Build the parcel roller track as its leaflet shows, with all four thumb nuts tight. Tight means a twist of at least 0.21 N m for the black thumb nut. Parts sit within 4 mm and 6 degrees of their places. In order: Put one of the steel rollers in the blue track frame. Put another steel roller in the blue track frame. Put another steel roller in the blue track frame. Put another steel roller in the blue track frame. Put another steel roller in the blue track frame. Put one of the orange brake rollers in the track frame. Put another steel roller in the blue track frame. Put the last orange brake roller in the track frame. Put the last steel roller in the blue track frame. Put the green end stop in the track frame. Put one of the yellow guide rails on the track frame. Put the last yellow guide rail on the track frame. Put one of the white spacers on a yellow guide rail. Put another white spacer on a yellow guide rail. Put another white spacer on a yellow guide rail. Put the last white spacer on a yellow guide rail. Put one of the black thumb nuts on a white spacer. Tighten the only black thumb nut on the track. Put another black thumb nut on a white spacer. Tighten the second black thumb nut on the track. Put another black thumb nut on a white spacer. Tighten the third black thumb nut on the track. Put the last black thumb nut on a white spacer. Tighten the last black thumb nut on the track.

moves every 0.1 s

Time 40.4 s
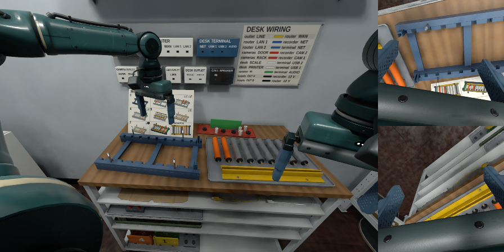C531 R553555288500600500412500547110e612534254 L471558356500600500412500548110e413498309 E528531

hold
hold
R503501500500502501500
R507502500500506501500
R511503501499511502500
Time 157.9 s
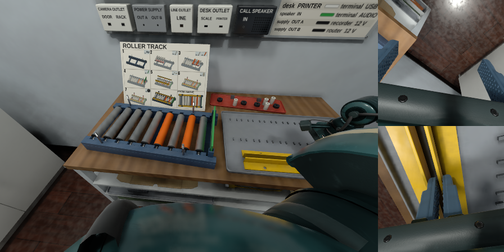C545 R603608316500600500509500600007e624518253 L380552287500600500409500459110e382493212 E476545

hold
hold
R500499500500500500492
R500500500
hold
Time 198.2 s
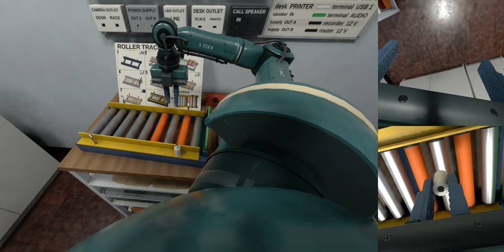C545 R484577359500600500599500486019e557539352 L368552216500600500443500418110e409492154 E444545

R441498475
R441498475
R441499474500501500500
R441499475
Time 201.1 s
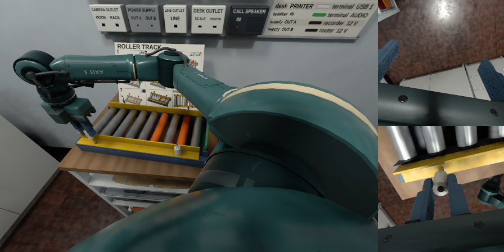C545 R416587329500600500599500484019e488542347 L368552216500600500443500418110e409492154 E444545

R500519500
R500515500
R500508500
R500502500
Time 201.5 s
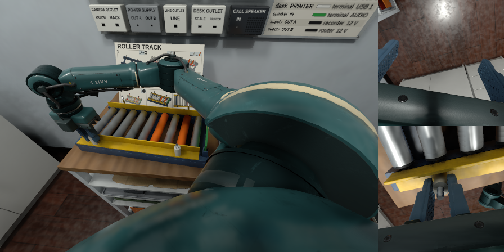C545 R416595329500600500599500485019e488545347 L368552216500600500443500418110e409492154 E444545

hold
hold
R500500500500500500515
R500500500500500500512
hold
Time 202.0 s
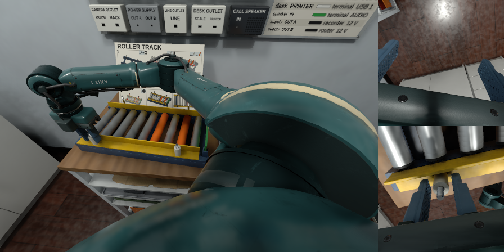C545 R416595329500600500599500485029e488545347 L368552216500600500443500418110e409492154 E444545

hold
R500495500
R499486500
R502474501
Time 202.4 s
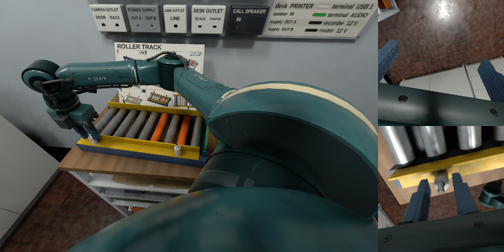C545 R416591329500600500599500484031e488544347 L368552216500600500443500418110e409492154 E444545

R507464502500499500500
R520467509500496500500
R540482517500493500500
R553495523500491500500
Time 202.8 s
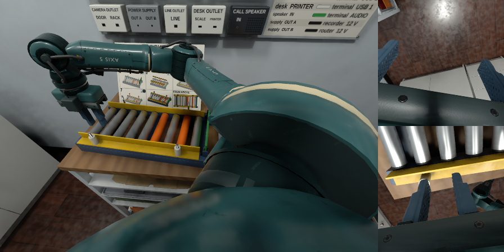C545 R425580333500600501600500490031e497539352 L368552216500600501443500418110e409492154 E444545

R557500525499490500500
R558501525499489499500
R557501524500489499500
R557501524500489500500
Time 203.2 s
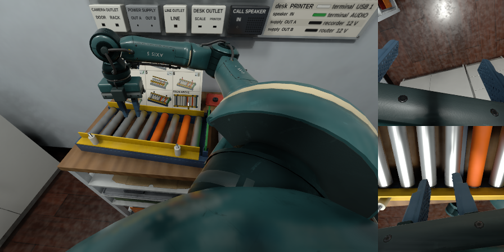C545 R453580345499600500600501508031e523540358 L368552216500600500443500418110e409492154 E444545

R557501524500490500500
R558501524500490499500
R559499525500489499500
R559499525500489499500
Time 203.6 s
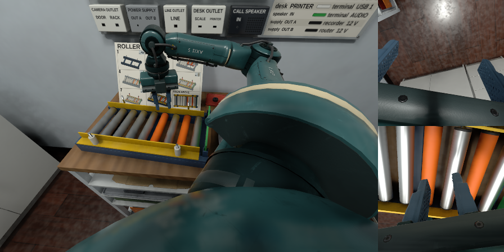C545 R476580355499600500598501522031e550539354 L368552216500600500443500418110e409492154 E444545

R557500524500490499500
R557500524500490499500
R557501525500490500500
R556501525500490500500
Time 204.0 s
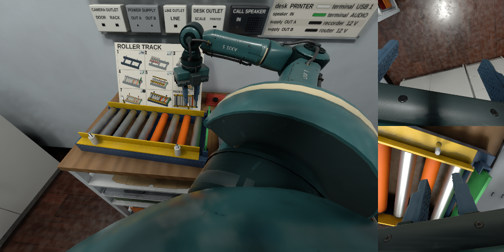C545 R504580367499600500592501538031e572537343 L368552216500600500443500418110e409492154 E444545

R557500526500489499500e534498473
R557501526500489499500e528501474
R557502525500489500500
R557504524500489500500
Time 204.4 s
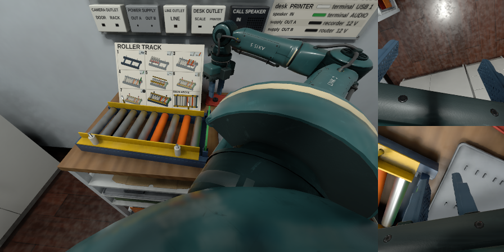C545 R529581378499600500585501553031e585536331 L368552216500600500443500418110e409492154 E444545

R556507524500490499500
R555510523500490499500
R555513523501490500500e510501486
R556515523501490500500e507502490
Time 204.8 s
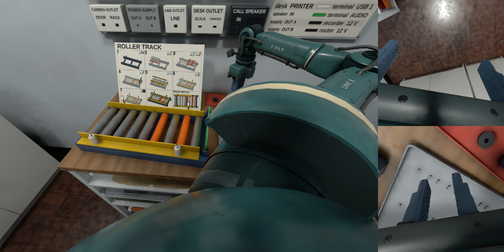C545 R554585388499600500576501565031e591535324 L368552216500600500443500418110e409492154 E444545

R556515523500489500500e503503496
R555515523500489499500
R554515524501490499500
R551515523501490499500
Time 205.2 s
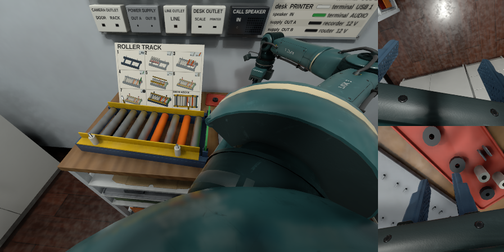C545 R578592398500600499565501576031e591536324 L368553216500600500443500418110e409492154 E444545

R546513521501491499500
R536510517503493499500
R524507512504495499500e497506505
R514504507504497500500
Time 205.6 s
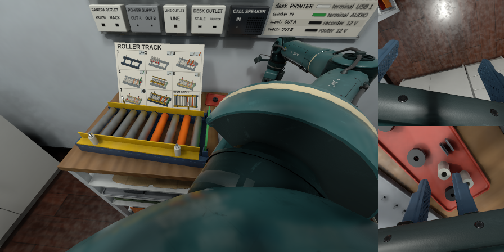C545 R592596405500600503557498582031e588537328 L368552216500600500443500418110e409492154 E444545

hold
hold
R499500500500500499500
hold
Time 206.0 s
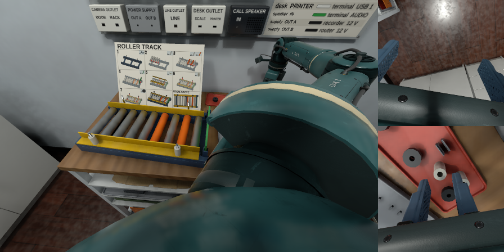C545 R593596405500600504557496582031e589537327 L368552216500600500443500418110e409492154 E444545

hold
R500507500499500500500
R500514500498500500500
R500518500498500501500
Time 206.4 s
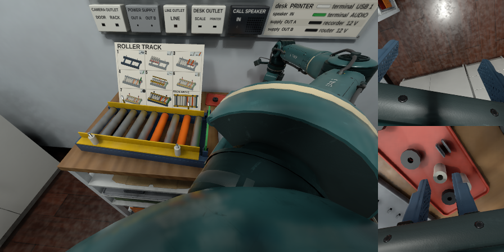C545 R593600405500600502557498582031e588538328 L368552216500600500443500418110e409492154 E444545

R500520500497500501500
R500518500
R499514500
R500507499
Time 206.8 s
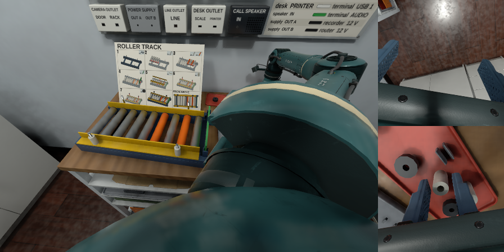C545 R593608405500600500557500582031e586539331 L368552216500600500443500418110e409492154 E444545

R500502500
hold
R500500500500500500478
hold
hold
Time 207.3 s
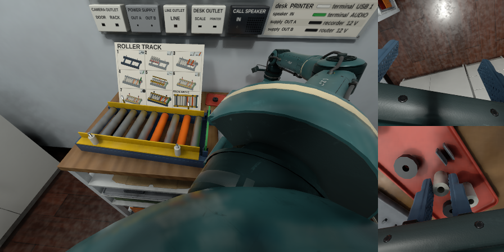C545 R593608405500600500557500582022e586539331 L368552216500600500443500418110e409492154 E444545

hold
R500501500
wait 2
R500491500
R500481499
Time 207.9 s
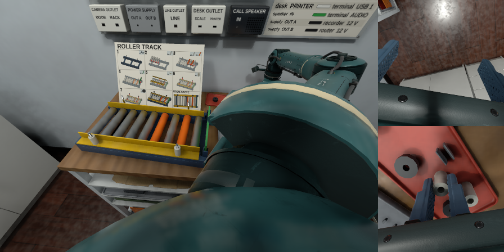C545 R593607405500600500557500582019e586539331 L368552216500600500443500418110e409492154 E444545

R496473498501500500500
R489471496502500500500e509496489
R471475489500500500500e510497486
R453480482498500500500e508496489
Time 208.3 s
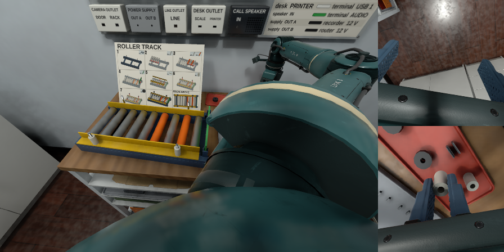C545 R586595402500600502557499582019e590537326 L368552216500600500443500418110e409492154 E444545

R444482478498501500500e506495492
R441482477499502500500e504498494
R441483477499505501500e501498498
R442484477499507501500e498499503
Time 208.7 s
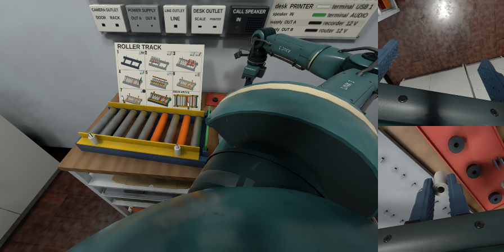C545 R561587393500600501560499580019e591535323 L368552216500600500443500418110e409492154 E444545

R441484479499509501500e493500510
R438484481499511501500e487501518
R437487484499513500500e481502524
R435489488500514500500e475502529
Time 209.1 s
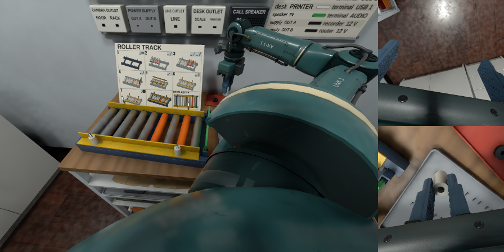C545 R539581385500600500570500571019e586536330 L368553216500600500443500418110e409492154 E444545

R435493493499514501500e468503533
R435496498499515501500
R435498501500516500500
R436498502500516500500
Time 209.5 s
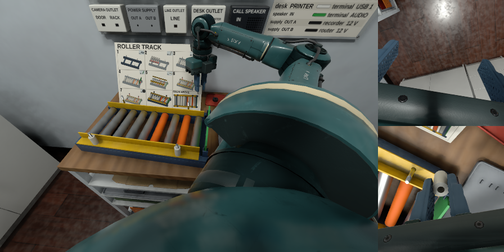C545 R507578383500600500586500551019e570537345 L368552216500600500443500418110e409492154 E444545

R435498502500517501500
R435499502501517500500
R435499502501516500500e443501520
R435498502500516501500e442498515
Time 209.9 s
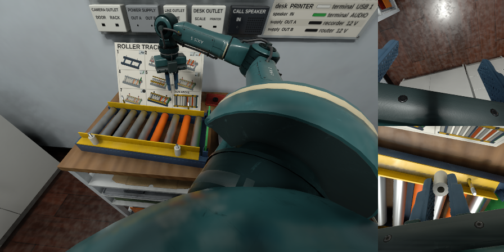C545 R478577383501600500596500528019e546539355 L368553216500600500443500418110e409492154 E444545

R434497502500516501500
R435498502501515500500
R435498503501514500500
R435498502501513501500
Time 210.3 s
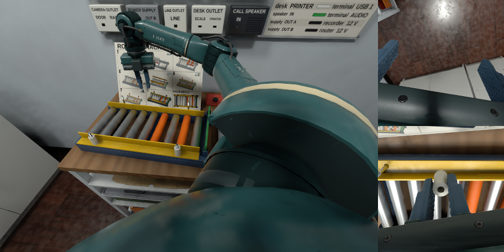C545 R449576384501600499600499505019e517538357 L368552216500600500443500418110e409492154 E444545

R441498502501512501500
R448499503501511500500
R462499503501510500500
R477499502501508501500
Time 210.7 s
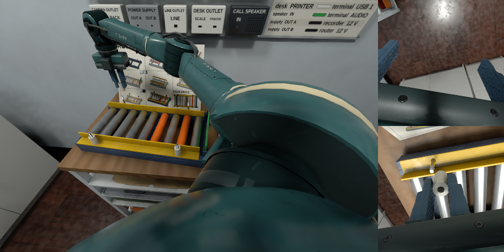C545 R427575385501600499599499488019e491534349 L368552216500600500443500418110e409492154 E444545

R490500502
hold
R500500501500500500500
hold
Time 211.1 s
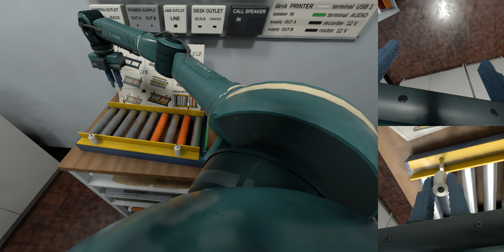C545 R424575385500600500599500484019e488534347 L368552216500600500443500418110e409492154 E444545

hold
R500507500
R500513500
R501515500
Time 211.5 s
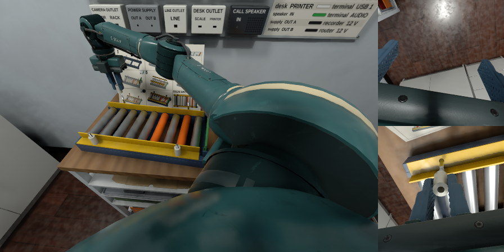C545 R424578385500600500599500485019e488535347 L368552216500600500443500418110e409492154 E444545

R501514499
R501511499
R500509500
hold
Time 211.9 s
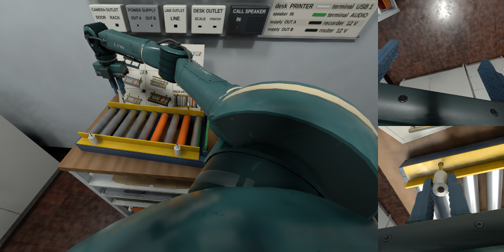C545 R425583385500600500599500485019e489538348 L368552216500600500443500418110e409492154 E444545

hold
R500500500
hold
R500501500
R500506500
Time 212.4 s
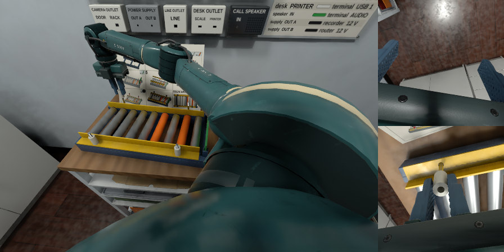C545 R424584385500600500599500485019e489538348 L368552216500600500443500418110e409492154 E444545

R500513500
R500519500
R500522499
R500520499
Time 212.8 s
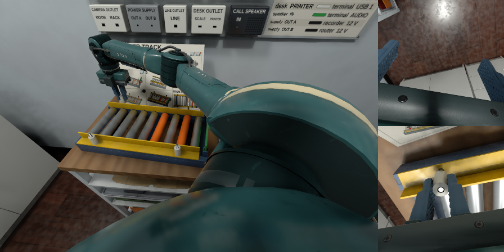C545 R424591385500600500599500485019e490542348 L368552216500600500443500418110e409492154 E444545

R501515500
R500508500500500500500
hold
hold
hold
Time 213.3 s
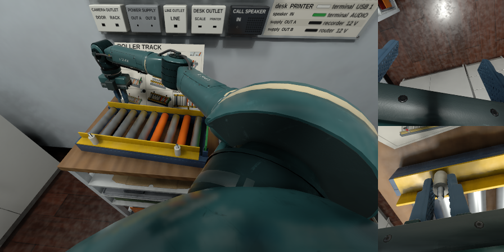C545 R424595385500600500599500485019e490544348 L368552216500600500443500418110e409492154 E444545

R500500500500500500514
R500500500500500500512
hold
hold
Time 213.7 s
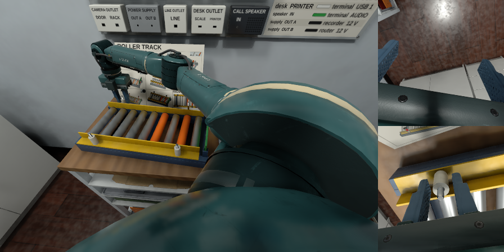C545 R424595385500600500599500485031e490544348 L368552216500600500443500418110e409492154 E444545

R500495500
R500486500
R503474500
R508462500500499500500
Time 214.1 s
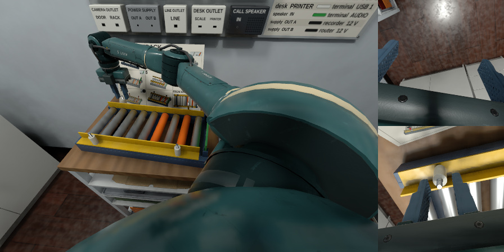C545 R425587385500600500599500485031e491541349 L368552216500600500443500418110e409492154 E444545

R521466500500496500500
R541482499500492500500
R556495499500490500500
R562500498499490500500
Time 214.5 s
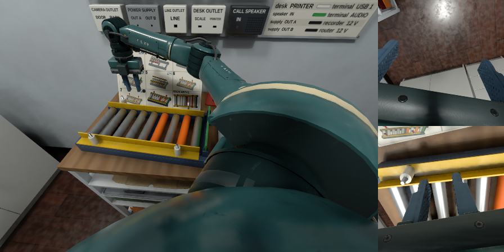C545 R441580384499600501600501495031e509539356 L368552216500600500443500418110e409492154 E444545

R564501498499489499500
R564500498499488499500
R564501498499488499500
R564501498499489500500
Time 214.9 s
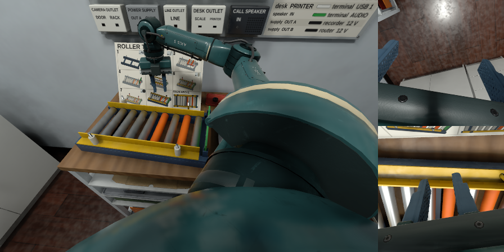C545 R472580383500600501599500514031e537540357 L368552216500600500443500418110e409492154 E444545

R564501498499489500500
R566501498500488500500
R566500498500488499500
R565499498499488499500
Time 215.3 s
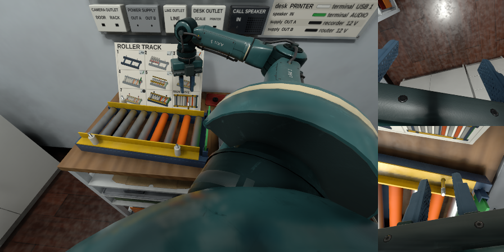C545 R500580383500600501595500531031e563538349 L368552216500600500443500418110e409492154 E444545

R564501498499489500500
R563502499500489500500e544494467
R563503501500489499500e537497467
R562504505499489499500
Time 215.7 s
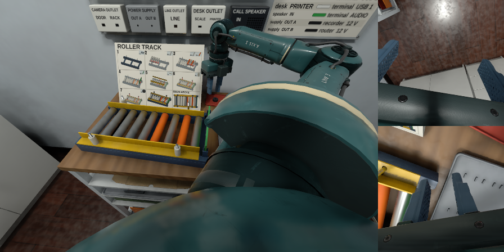C545 R525580383500600501589500545031e582536335 L368552216500600500443500418110e409492154 E444545

R562507510499489500500
R560510514500489500500
R560511518500489499500
R558512520500489499500e507501490
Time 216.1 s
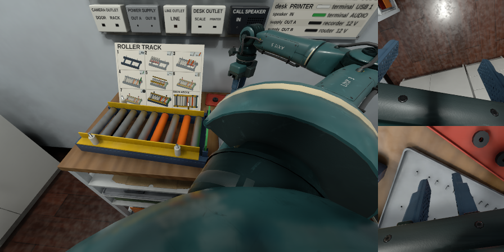C545 R555585390500600500579500561031e591533324 L368552216500600500443500418110e409492154 E444545

R557514521500489500500e504503494
R557514523501489500500e500503501
R557513523501489500500e497503505
R556514522501489499500e494505509
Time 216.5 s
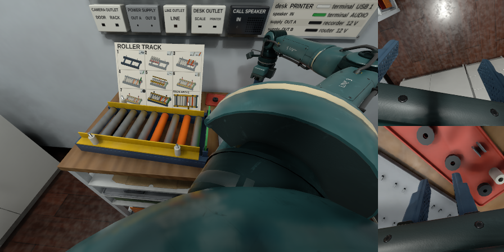C545 R580591399499600500568501573031e591535324 L368552216500600501443500418110e409492154 E444545

R554514521503490499500
R548513520506491499500
R541510518508492498500
R529507514507494498500
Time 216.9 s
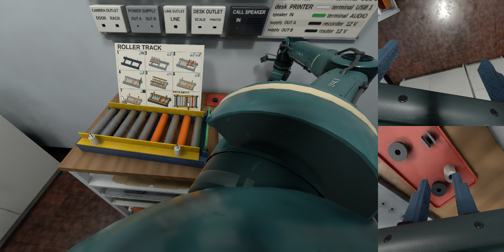C545 R600597407500600508559493581031e588537328 L368553216500600500443500418110e409492154 E444545

R517504509505497499500
R506501505503499499500
R501500501
hold
